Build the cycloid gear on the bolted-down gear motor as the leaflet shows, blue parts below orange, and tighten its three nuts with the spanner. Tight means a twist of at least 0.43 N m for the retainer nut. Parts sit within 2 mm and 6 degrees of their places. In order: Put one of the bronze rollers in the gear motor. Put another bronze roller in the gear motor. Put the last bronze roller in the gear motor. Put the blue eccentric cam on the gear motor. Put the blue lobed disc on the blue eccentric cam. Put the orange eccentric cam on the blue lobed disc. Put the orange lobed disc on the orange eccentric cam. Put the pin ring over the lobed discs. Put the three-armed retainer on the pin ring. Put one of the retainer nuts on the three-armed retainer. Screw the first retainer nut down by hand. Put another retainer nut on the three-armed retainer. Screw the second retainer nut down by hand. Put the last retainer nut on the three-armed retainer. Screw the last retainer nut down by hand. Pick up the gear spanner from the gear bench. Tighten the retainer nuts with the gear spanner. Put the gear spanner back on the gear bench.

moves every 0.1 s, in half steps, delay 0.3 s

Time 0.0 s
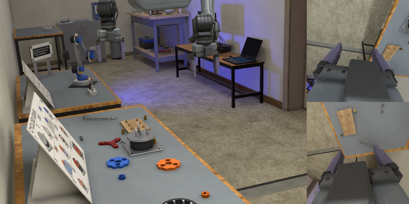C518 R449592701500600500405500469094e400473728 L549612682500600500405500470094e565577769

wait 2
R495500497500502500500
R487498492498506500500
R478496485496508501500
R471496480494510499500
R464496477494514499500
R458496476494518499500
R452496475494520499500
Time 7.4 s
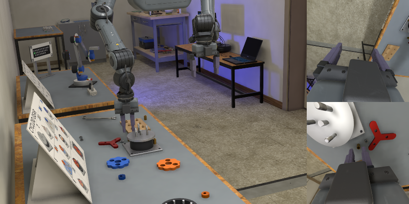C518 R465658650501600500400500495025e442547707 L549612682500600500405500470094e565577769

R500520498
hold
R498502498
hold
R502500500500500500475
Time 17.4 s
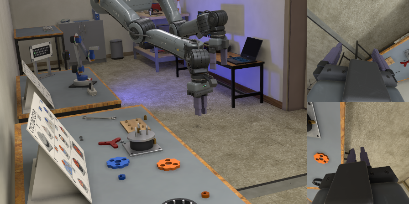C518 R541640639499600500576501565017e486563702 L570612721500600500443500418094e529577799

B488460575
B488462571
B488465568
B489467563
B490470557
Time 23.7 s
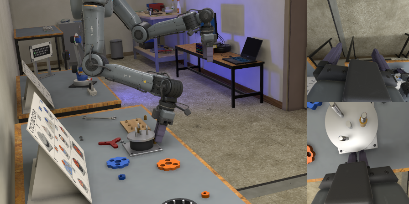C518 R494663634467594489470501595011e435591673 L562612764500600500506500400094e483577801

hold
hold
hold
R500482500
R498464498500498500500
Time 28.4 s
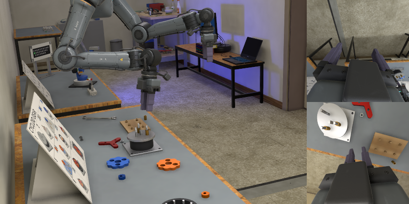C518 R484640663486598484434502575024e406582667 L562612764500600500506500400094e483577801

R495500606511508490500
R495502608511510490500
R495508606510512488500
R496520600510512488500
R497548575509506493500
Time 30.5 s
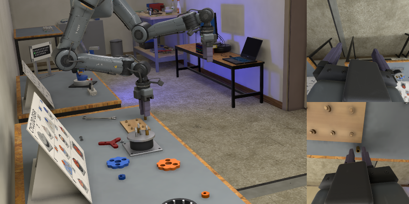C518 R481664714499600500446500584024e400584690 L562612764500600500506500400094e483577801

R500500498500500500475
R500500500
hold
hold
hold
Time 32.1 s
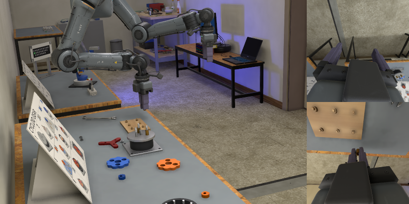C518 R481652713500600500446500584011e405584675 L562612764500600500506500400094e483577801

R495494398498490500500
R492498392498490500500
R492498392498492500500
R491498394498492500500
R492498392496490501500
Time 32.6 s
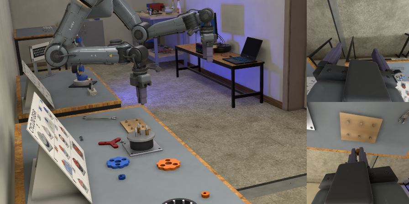C518 R479642691500600501441499580011e393579687 L562612764500600500506500400094e483577801

R493498394498490500500
R491498396498492500500
R491498396498492500500
R493498394498490502500
R495498396500490502500
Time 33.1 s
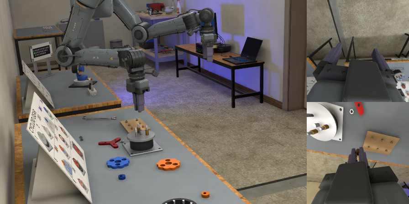C518 R477640661500600501434500575011e404585708 L562612764500600500506500400094e483577801

R494498404500492500500
R494498416498494500500
R495508440498496500500
R497518464498496500500
R498514486
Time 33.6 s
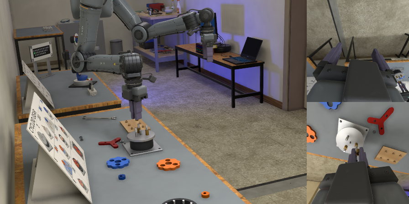C518 R475640633500600501428500569011e421592701 L562612764500600500506500400094e483577801

R500504498500500500500
hold
hold
R500502500
R500506498
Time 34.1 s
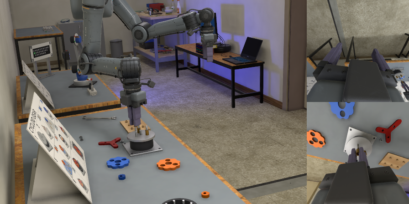C518 R474642624500600500426500567011e427594697 L562612764500600500506500400094e483577801

R500508498
R500510500
R500518502
R500524502
R500524500
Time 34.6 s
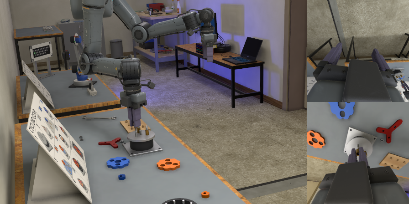C518 R474643624500600500426500567011e428594698 L562612764500600500506500400094e483577801

R500524500
R500526500
R502522500498500500510
R500514500498500500506
R500504500500500500500
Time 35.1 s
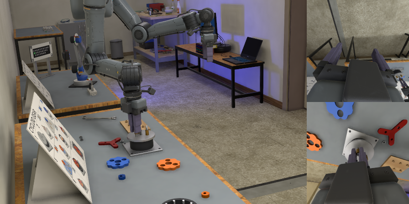C518 R474650624500600500426500567011e431594700 L562612764500600500506500400094e483577801

hold
hold
hold
hold
hold
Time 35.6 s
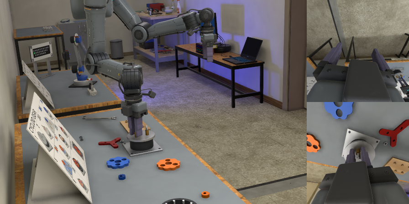C518 R474652624500600500426500567019e433594701 L562612764500600500506500400094e483577801

hold
R500476498
R499450496
R495436477
R494436456500500500518
R490454431500502500500
R487478413502504500500
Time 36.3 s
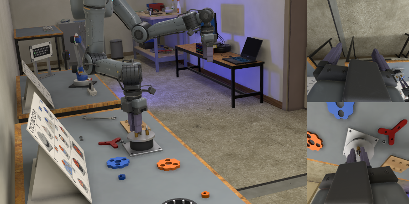C518 R474647624500600500426500567017e430594699 L562612764500600500506500400094e483577801

R486492405
R486498403500502500500
R486500405498504500500
R486500403498504500500
R484502403
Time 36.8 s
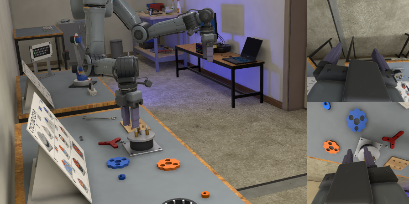C518 R471637604500600500427500569035e435593683 L562612764500600500506500400094e483577801

R484506405498502500500
R488530415498504500500
R490554431
R494572460
R496580486
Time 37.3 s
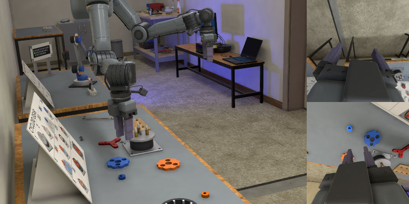C518 R467638577500600500429500571035e446588663 L562612764500600500506500400094e483577801

R500572500
R500554502
R500528500
R500508500
hold
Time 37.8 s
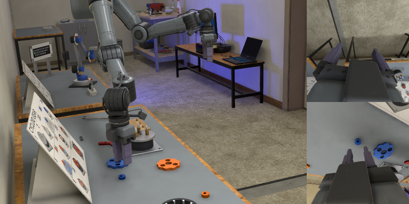C518 R466656568500600500430500572035e455582654 L562612764500600500506500400094e483577801

R500500500500500500500
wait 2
R498506498500512500500
R496514499500522500500
R498522500500518500500
R498530500500512500500
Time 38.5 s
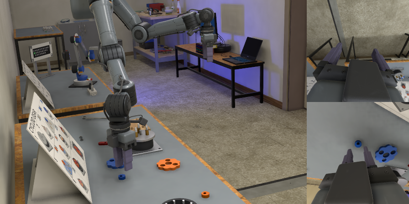C518 R466659567500600500430500572035e456582653 L562612764500600500506500400094e483577801

R498530500
R500524500
R500514500
R500506500
hold
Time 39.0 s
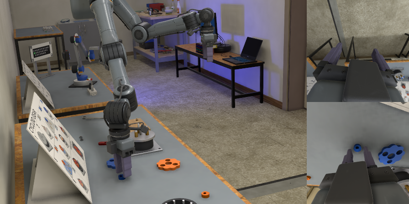C518 R465666567500600500441500581035e457579650 L562612764500600500506500400094e483577801

hold
R500500500500500500464
hold
hold
hold
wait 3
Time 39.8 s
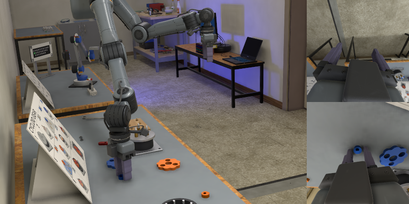C518 R465668567500600500441500581035e458579649 L562612764500600500506500400094e483577801

hold
R500478500
R500452500
R500430500
R500414502
R502408516
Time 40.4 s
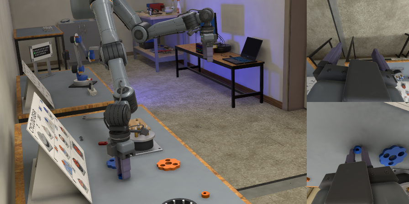C518 R465666567500600500441500581022e457580650 L562612764500600500506500400094e483577801

R507414535502494500500
R510442557502472500500
R515472573502450500500
R517490588502442500500
R519498600502440500500
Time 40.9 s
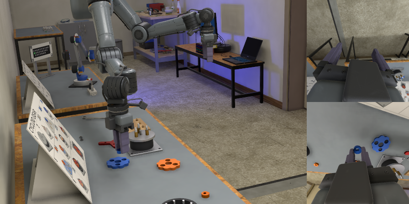C518 R466643571500600499439501579022e451585658 L562612764500600500506500400094e483577801

R519502604500442502500
R519502604500442502500
R519502604502442500500
R519502602502442500500
R521502602502442500500
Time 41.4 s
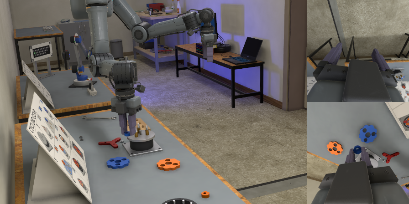C518 R471639595500600499408500539022e440593679 L562612764500600500506500400094e483577801

R520504598502444500500
R515516579500456500500
R510532555500470500500
R506540529502484500500
R501540510
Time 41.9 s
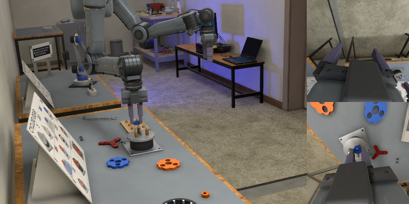C518 R476639624500600500401500484022e431594701 L562612764500600500506500400094e483577801

R500524500
hold
hold
hold
R502500500
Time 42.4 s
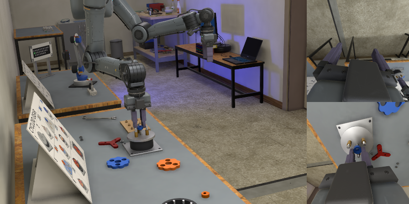C518 R478648632500600501405500470022e430593708 L562612764500600500506500400094e483577801

R502502498500498500500
R502506498
R500510500
hold
hold
hold
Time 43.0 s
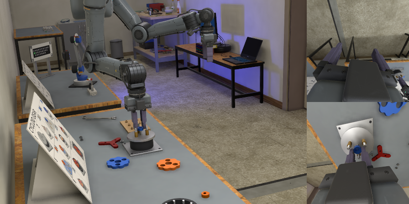C518 R478649631500600501405500469022e431593708 L562612764500600500506500400094e483577801

hold
R500508500
R500514500
R500516500
R500516500500500500510
R500510500500500500506
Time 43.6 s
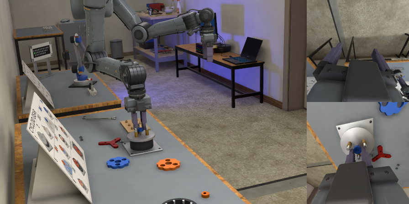C518 R478650631500600501405500469022e431593708 L562612764500600500506500400094e483577801

hold
hold
hold
hold
hold
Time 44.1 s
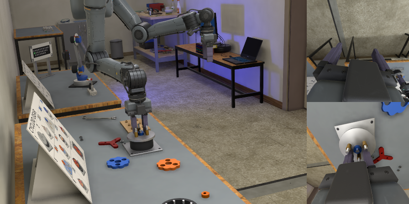C518 R478654632500600501405500469032e432593708 L562612764500600500506500400094e483577801

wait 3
Re503500506
R500494500
R500472500
R499446496
R494428487
R489430481e504502485
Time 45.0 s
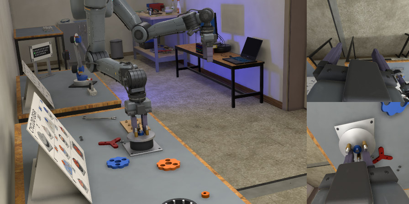C518 R478653632500600501405500469028e432593709 L562612764500600500506500400094e483577801

R494460489e516502498
R500488498e522500509
Re522500513
R500502500500500500540e524500513
R489494477500510500540e525502494
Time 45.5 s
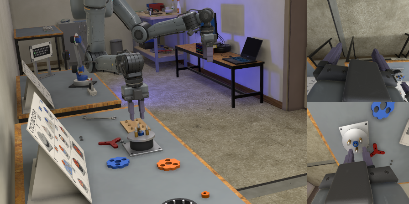C518 R476638628500600500405500469028e432594707 L562612764500600500506500400094e483577801

R470480444500524500540e525506466
R458480419498530500540e522506446
R455490414498532500540
R453500414500532500529
R453506414500532500500
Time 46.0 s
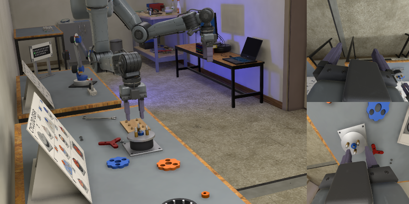C518 R473636623500600501403500477050e439594706 L562612764500600500506500400094e483577801

R460526423498526500500
R467556440498518500500
R479578465498510500500
R492586487
R500578498
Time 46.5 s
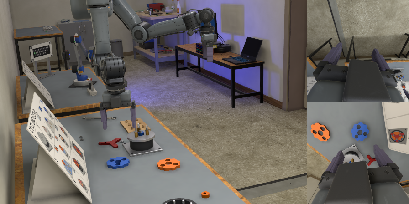C518 R461637600500600500400500507093e443594688 L562612764500600500506500400094e483577801

R500562502
R500536502
R500514502
hold
R500500500
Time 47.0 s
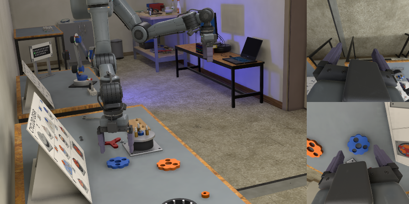C518 R458658595500600500401500511093e444594684 L562612764500600500506500400094e483577801

hold
hold
R498518500502500502500
R496534503
R496536503
R498532502
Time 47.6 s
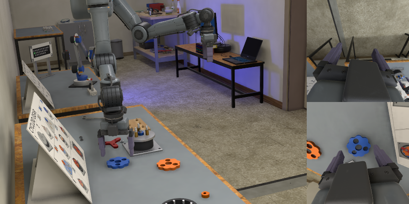C518 R458660595500600499401500511093e444594684 L562612764500600500506500400094e483577801

R500520500
R500508500
hold
hold
R500500500500500500460
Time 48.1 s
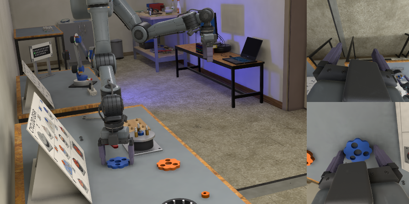C518 R457668595500600500401499511093e444594683 L562612764500600500506500400094e483577801

R500500500500500500460
R500500500500500500460
hold
R500500500500500500460
R500500500500500500490
R500500500500500500490
R500500500500500500490
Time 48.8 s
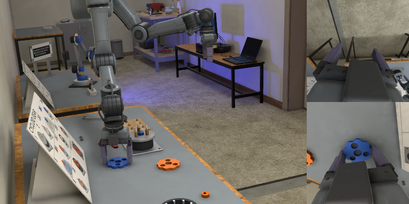C518 R457668595500600500401500511081e444594683 L562612764500600500506500400094e483577801

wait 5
R500478500
R500454500
R500432500
R500418502
R506410511
R514414524502506500500
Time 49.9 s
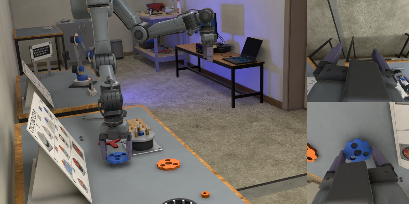C518 R457661595500600500401500511081e443594684 L562612764500600500506500400094e483577801

R526438543502528500500
R539466559500550500500
R547486576500558500500
R551496584502558500500
R551500586502556500500
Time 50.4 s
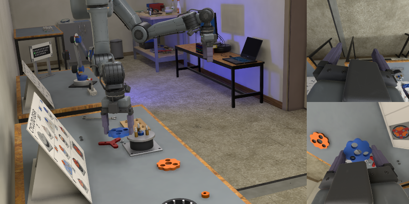C518 R462640602500600500403500526081e441594689 L562612764500600500506500400094e483577801

R550504582500554500500
R540518567500546498500
R529530548502532498500
R516536524502516500500
R505538507
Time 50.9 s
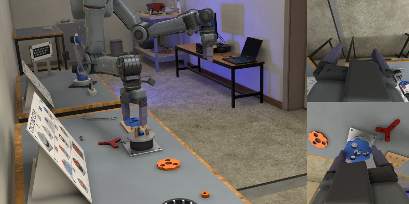C518 R475640625499600500430500572081e430594700 L562612764500600500506500400094e483577801

R502524502
hold
hold
hold
R497504496502500500500
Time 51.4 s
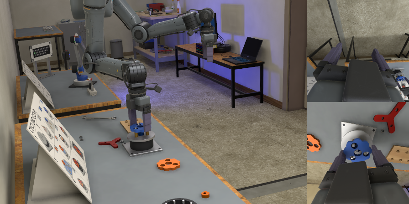C518 R479648630500600501439499579081e430594704 L562612764500600500506500400094e483577801

R497508494506500501500
R499510496510500503500
R500512498511500504500
R500512500507500503500
R500508500
R499504504
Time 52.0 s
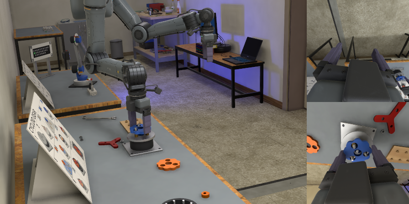C518 R478650629499600505439495579081e433594703 L562612764500600500506500400094e483577801

R499502506
R499502506
R499504504
R500506500496500499500
R500504498492500497500
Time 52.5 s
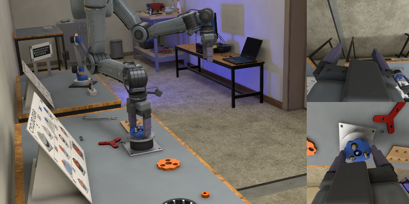C518 R478651629498600508439493579081e434594702 L562612764500600500506500400094e483577801

hold
hold
R500500498498500500500
hold
hold
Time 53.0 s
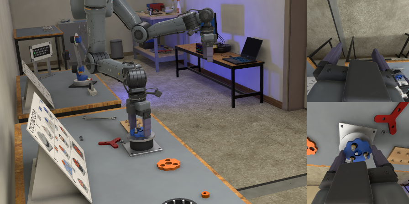C518 R478652630499600504439496579081e433594704 L562612764500600500506500400094e483577801

hold
R500504500498500498500
R500508498493500497510
R500506500494500499506
R500502500
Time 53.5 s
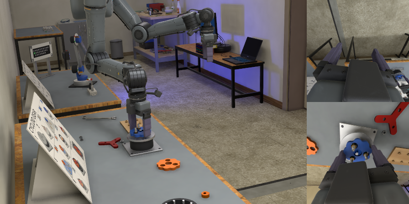C518 R478652630499600503439497579081e433594704 L562612764500600500506500400094e483577801

R500500498500500500500
hold
hold
hold
hold
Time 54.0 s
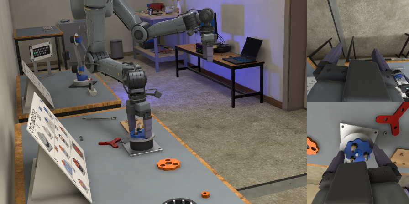C518 R478654629500600500439500579091e433594706 L562612764500600500506500400094e483577801

hold
R502480500
R503458495
R505446481498494502500
R511442466496488503500e494502460
R519446447495480505500
